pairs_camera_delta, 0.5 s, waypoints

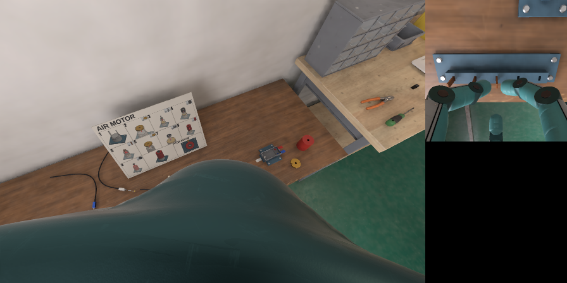R -471 480 672, 0 44 90, 100 8 -4, 35, tips 0 -16 152, 14 8 152, -40 23 153. Base. Camera 868, 0 -44 -90

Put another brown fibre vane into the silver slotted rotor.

position x=+0 y=+6 z=+11 rotation rx=+0.0 ry=-0.1 rz=+0.1 grip=+1 thumb thumb_x=+0 thumb_y=+0 thumb_z=+0 index index_x=+1 index_y=+0 index_z=+0 middle middle_x=+0 middle_y=+0 middle_z=+0 | base forward=+0 left=+0 turn_left=+0.0
